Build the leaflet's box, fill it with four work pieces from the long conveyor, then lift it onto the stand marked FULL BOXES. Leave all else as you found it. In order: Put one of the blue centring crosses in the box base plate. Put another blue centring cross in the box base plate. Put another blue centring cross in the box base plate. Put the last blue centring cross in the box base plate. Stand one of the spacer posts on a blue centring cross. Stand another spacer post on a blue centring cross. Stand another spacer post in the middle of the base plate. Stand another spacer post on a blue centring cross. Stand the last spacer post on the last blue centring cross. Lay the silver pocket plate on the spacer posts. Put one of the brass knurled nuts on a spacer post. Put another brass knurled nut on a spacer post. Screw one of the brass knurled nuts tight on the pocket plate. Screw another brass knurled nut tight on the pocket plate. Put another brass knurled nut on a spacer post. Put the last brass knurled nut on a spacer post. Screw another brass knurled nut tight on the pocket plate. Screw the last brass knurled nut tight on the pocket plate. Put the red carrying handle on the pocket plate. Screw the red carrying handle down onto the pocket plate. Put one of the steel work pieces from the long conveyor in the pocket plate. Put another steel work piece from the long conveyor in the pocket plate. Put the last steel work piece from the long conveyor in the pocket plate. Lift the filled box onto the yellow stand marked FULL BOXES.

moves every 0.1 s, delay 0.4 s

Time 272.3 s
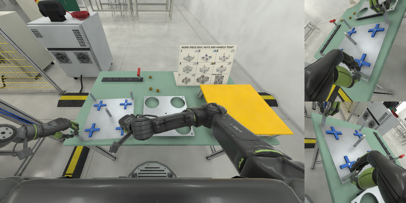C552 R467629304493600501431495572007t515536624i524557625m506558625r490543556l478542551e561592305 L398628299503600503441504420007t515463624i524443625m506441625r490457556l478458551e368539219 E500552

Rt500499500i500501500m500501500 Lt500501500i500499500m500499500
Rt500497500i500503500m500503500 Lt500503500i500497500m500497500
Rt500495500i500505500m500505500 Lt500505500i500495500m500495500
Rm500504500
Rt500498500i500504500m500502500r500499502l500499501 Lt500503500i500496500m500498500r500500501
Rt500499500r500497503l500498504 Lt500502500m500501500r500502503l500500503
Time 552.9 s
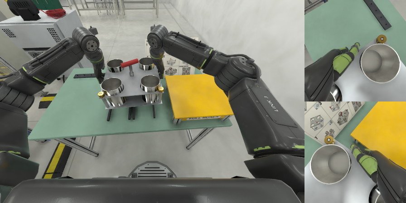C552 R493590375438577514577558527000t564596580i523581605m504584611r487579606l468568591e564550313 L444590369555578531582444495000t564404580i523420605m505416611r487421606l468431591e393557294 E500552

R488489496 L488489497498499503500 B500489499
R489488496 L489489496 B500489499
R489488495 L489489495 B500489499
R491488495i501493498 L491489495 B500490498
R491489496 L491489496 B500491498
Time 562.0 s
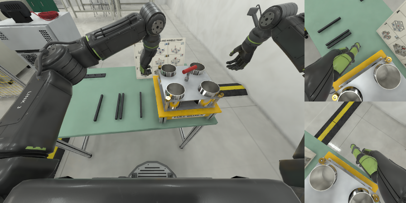C552 R593574376441579518580555524000t564596580i523581605m504584611r487579606l468569591e613545288 L503574367555579529583445492000t564404580i523420605m505416611r487421606l469432591e435542315 E500552

hold
hold
hold
hold
hold
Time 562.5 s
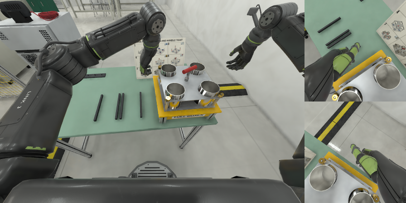C552 R593574376441579518580554524000t564596580i523581605m504584611r487579606l468569591e613545288 L503574367555579529583445492000t564404580i523420605m505416611r487421606l469432591e435542315 E500552

done
